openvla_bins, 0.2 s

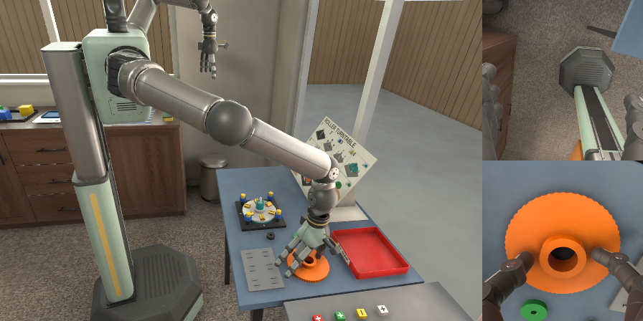R 207 301 853, -4 88 47, -87 20 -45, 60, tips 0 -39 145, 23 102 129, 0 38 146, -23 102 129. L -149 -421 1328, -4 87 48, 34 47 -82, 126, tips 0 76 145, 23 -74 147, 0 -74 147, -23 -74 147. Base. Camera 696, 4 -87 -48

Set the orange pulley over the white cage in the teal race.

128 127 128 128 128 128 98 128 133 128 128 128 128 128 123 128 128 128 128 128 128 128 128 128 128 255 128 128 128 128 128 128 128 128 128 128 128 128 128 128 128
